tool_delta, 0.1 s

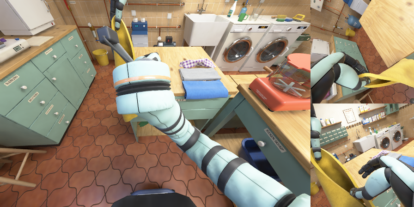R -50 160 296, -60 41 69, 75 -1 66, 36, tips 12 15 104, 18 64 105, 3 63 105. L -107 83 358, -22 93 -29, 37 -20 -91, 0, tips 13 -32 104, 18 -46 104, 3 -42 106. Base. Head -3 34. Camera 1243, 1 77 64, 100 -1 0

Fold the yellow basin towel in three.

R500500500500500500501t500500500i500500500m500499500 L500500500500500500500t502484493i499508497m501506497 B500500500 E500501
